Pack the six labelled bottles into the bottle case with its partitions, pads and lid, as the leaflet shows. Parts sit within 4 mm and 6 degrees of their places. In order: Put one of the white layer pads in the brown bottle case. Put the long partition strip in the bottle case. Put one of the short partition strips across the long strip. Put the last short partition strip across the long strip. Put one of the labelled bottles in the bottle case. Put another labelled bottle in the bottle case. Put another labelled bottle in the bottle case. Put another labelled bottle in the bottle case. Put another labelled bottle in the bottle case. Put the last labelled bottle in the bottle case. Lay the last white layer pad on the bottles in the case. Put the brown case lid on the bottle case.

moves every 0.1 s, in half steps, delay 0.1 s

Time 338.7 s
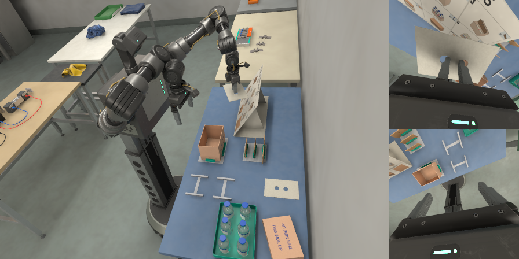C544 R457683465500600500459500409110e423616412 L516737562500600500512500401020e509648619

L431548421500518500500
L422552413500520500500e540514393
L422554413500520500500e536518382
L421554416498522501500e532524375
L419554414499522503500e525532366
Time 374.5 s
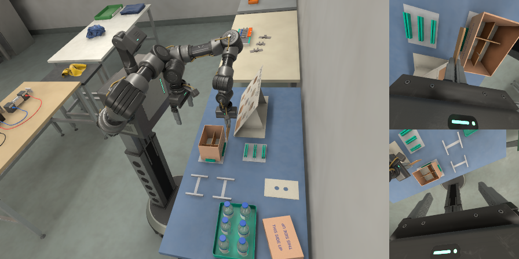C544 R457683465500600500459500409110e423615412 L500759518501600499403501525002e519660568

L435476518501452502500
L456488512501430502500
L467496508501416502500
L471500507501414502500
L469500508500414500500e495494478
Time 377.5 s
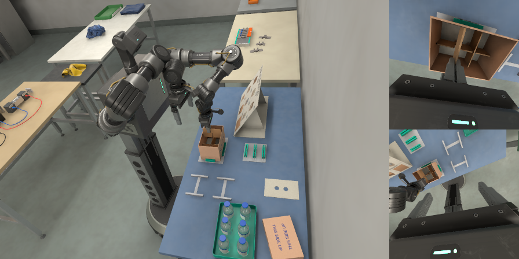C544 R457683465500600500459500409110e423615412 L473775526499600500475500403002e518675554

L499542498
L499542498
L500534500
L501526502
L501526502
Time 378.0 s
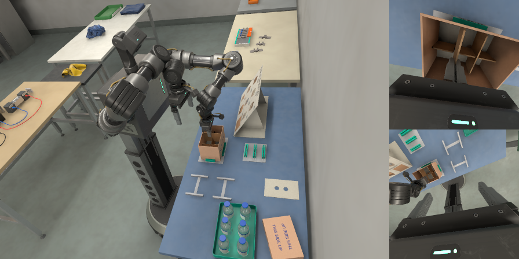C544 R457683465500600500459500409110e423615412 L473783526499600500475500403002e518683554

L499530503
L498534501
L500534500
L499528498
L500518500
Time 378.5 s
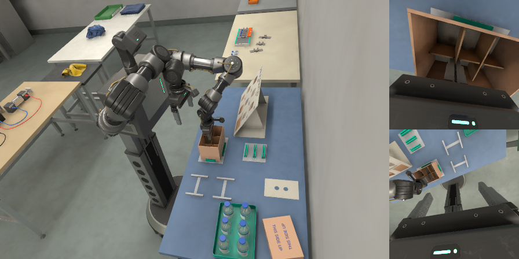C544 R457683465500600500459500409110e423615412 L473791526499600500475500403002e518692555

hold
hold
hold
hold
L500504500500500500514
L500504500500500500510
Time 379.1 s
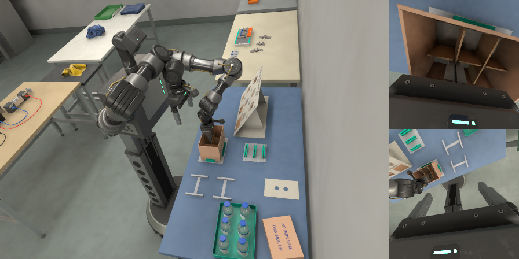C544 R457683465500600500459500409110e423615412 L473792526500600500475500403002e517692555

hold
hold
hold
hold
hold
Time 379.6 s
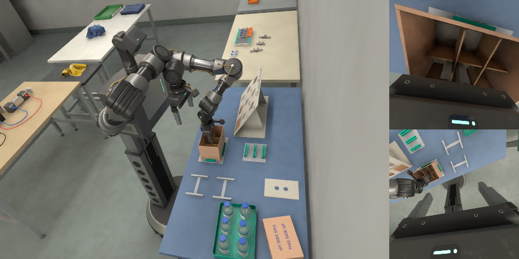C544 R457683465500600500459500409110e423615412 L473793526500600500475500403012e517693555

hold
L500474500
L500448500
L502424499e504428492
L500420500e504420492
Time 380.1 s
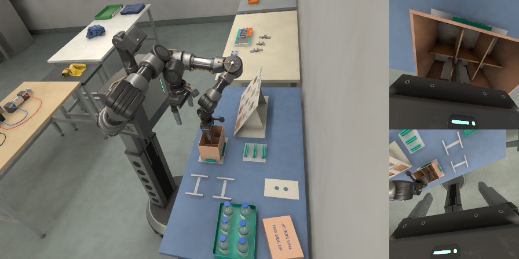C544 R457683465500600500459500409110e423615412 L473785526500600500475500403012e518686555

L502416499e501416496
L504420501500498500500e499420504
L518420505500488500500
L538426513500474500500
L566430523500454500500
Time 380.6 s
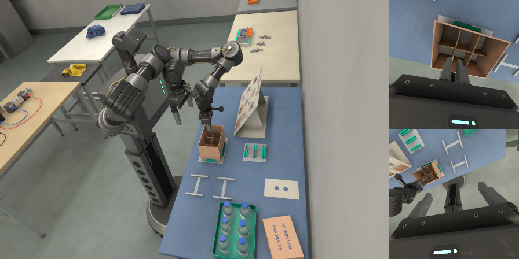C544 R457683465500600500459500409110e423615412 L475768526500600500480500402012e518670556

L587438531501436502500
L601442540501424502500
L600444546501420502500e495450617
L598444557500418500500e488452617
L589444569502418499500e480458615
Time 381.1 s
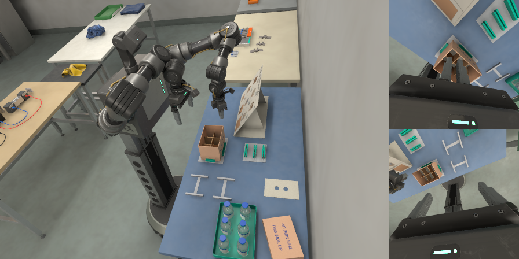C544 R457683465500600500459500409110e423615412 L497753535499600500534500406012e520656581

L578444582502418499500e475470619
L569444592502418499500e466474620
L557444595499424498500e463478614
L551450595500426500500e458486607
L540458582500438500500e464490585
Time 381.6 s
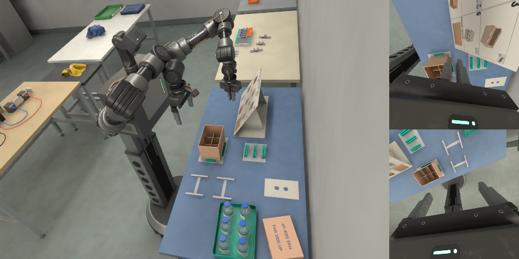C544 R457683465500600500459500409110e423615412 L514740554500600499584500446012e513648608

L530470562502454499500e470496560
L515482533502476499500e484498530
hold
hold
hold
